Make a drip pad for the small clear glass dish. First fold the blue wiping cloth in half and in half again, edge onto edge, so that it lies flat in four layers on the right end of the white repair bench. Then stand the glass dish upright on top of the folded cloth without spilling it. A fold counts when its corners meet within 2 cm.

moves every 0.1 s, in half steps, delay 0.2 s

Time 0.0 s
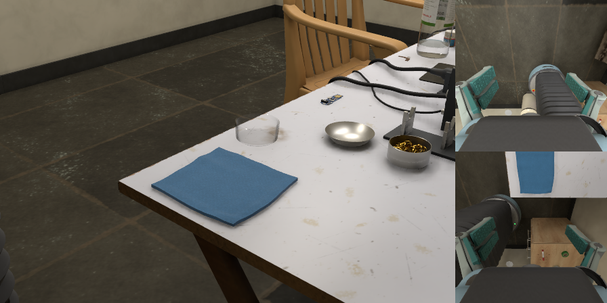C527 R480527402500600500575500434120e467453346 L411535551500600500575500434120e373494507

hold
R504500501501500499500
R520500503504500496500
R548502505510500490500
R578504506514502483500
R602508502517504477500
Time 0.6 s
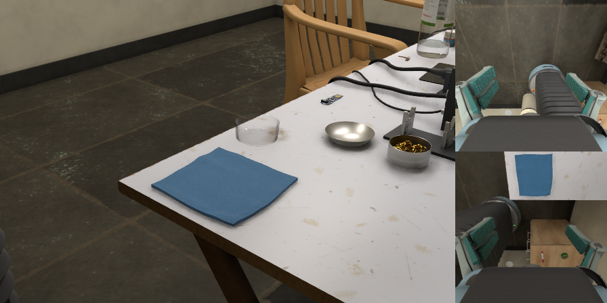C527 R484527403502600503575500434120e467455345 L411535551500600500575500434120e373494507

R617518495517506474500e500602486 Le499500501
R623534486514508474500e500612500 Le501500499
R614554478507512479500
R596578476501514484500
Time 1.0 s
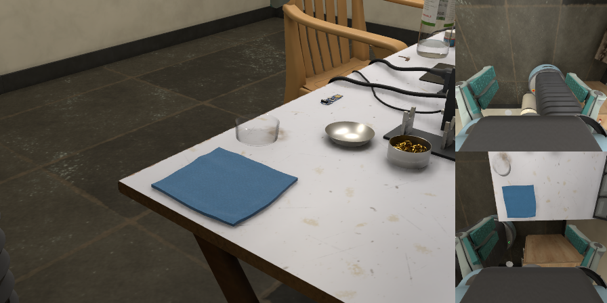C527 R506530402516598515573498432120e467471342 L411535550500600500575500434120e373494507

R569602484493512493500
R535620498487506502500
R502624518485500510500
R475616534483494514500
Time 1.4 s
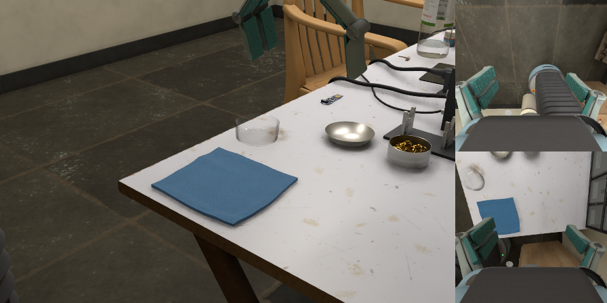C527 R524549398521597514568496427120e466499350 L411535550500600500575500434120e373494507

R458598546483490517500
R451582550486488517500
R457556544489488514500
R468536533493490510500
